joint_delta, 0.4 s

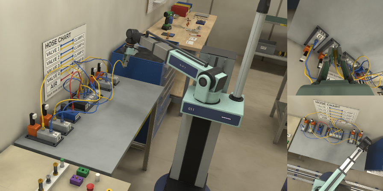R joints 116 96 109 109 10 -93 -73, -217 -631 192, 14 -12 -98, 67 74 0, 11. Torso joints 706. Base. Camera 1712 34 1020, -86 -22 -46, -30 94 12

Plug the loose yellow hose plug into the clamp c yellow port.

R494442526526709629494489 B500500500
